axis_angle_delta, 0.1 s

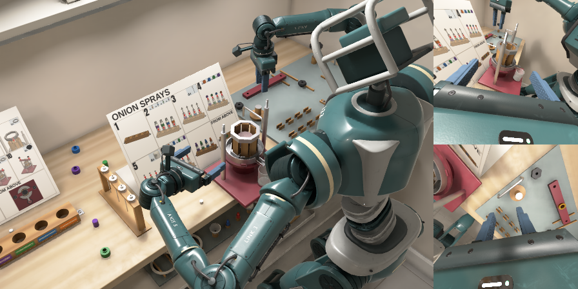R 494 -99 188, 0 -1 -100, 92 -40 0, 44. L 327 282 203, 25 -95 -21, -97 -25 0, 109. Base. Camera -398 806 1057, 58 -46 -67, -64 -77 -3

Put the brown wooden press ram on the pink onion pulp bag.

right position: 1.8 -1.7 -3.3; rotation: 0.09 0.00 -1.00 5.3; gripper: 4.0
left position: 0.0 0.0 0.0
base: 0.0 0.0 0.0
